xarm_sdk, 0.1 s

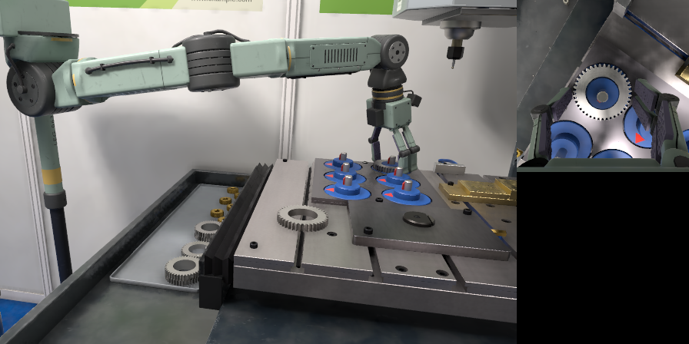R 948 161 879, 20 14 -97, 55 -84 -1, 89. Base. Camera 774 -747 1111, -14 95 -29, 99 16 4
arm.set_servo_cartesian([947.9, 160.7, 879.4, -179.7, -14.0, 33.3])
arm.set_gripper_position(631)
base.move(0.0, 0.0, 0.0)

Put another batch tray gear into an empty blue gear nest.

arm.set_servo_cartesian([946.9, 160.9, 884.9, -179.6, -14.0, 33.2])
arm.set_gripper_position(680)
